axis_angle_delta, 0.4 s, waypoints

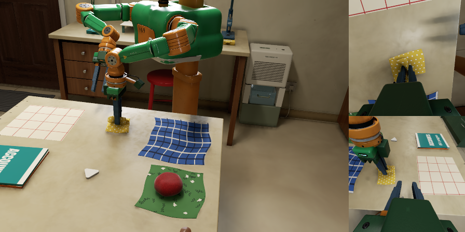R 377 72 97, 50 50 -71, 70 -71 -2, 28. L 367 199 25, -1 -2 -100, -73 -68 2, 6. Camera 796 1087 583, -53 -70 -48, -81 58 5

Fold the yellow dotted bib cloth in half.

right position: 0.0 0.0 0.0; rotation: -0.59 0.48 -0.65 0.1
left position: -0.5 -0.4 0.1; rotation: 0.81 -0.58 0.00 0.4; gripper: 4.8
